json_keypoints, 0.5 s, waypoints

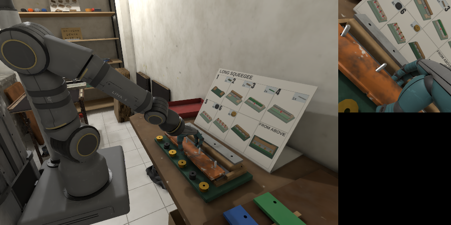R 409 -14 903, 7 1 -100, 98 18 7, 46, tips 13 10 105, 18 68 105, 4 69 105. Base. Camera 204 -505 1280, 24 88 -40, 96 -29 -5
{"arm": {"points": [400.4, -15.2, 1022.5, 376.6, -19.9, 900.4, 441.6, -7.8, 905.3], "thumb": [12.9, 9.6, 104.7], "index": [18.3, 68.2, 105.3], "middle": [3.5, 68.8, 105.0]}, "base": [0.0, 0.0, 0.000]}

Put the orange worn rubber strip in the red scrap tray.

{"arm": {"points": [400.8, -15.2, 1061.4, 384.1, -18.6, 939.8, 434.9, -9.2, 943.6], "thumb": [14.8, 38.3, 98.4], "index": [17.7, 49.7, 102.2], "middle": [3.5, 58.6, 103.0]}}
